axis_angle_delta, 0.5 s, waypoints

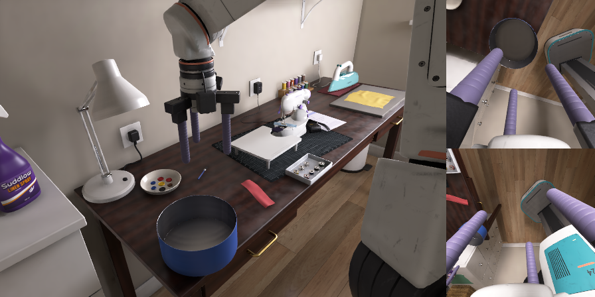R 432 -35 377, 0 0 -100, 0 -100 0, 116. L 479 453 285, 0 1 -100, -16 -99 -1, 86. Camera -68 402 585, 88 1 -48, -1 -100 -4

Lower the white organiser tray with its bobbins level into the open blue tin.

right position: -0.1 -1.8 0.0; rotation: -0.99 0.15 0.01 0.3
left position: 6.2 -10.0 -3.1; rotation: -0.04 -0.02 -1.00 8.6; gripper: 6.4
